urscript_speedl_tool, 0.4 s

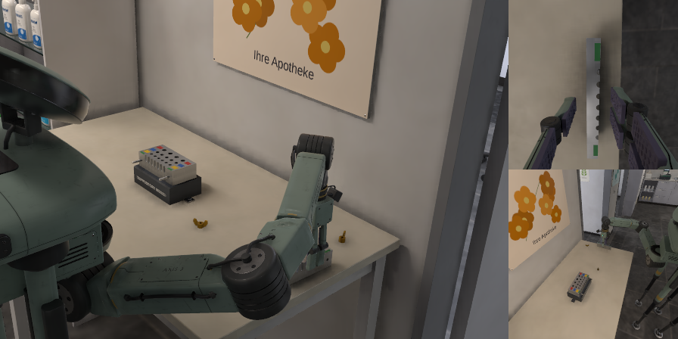R 143 782 1192, 0 100 0, 63 0 -78, 41. Base. Camera 837, 2 44 90, 100 -4 0

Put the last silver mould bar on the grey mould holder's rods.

speedl(in_tool([0.000, 0.000, 0.043, 0.00, 0.01, -0.01]), a=5)
rq_move(193)
set_base([0.000, 0.000, 0.000])
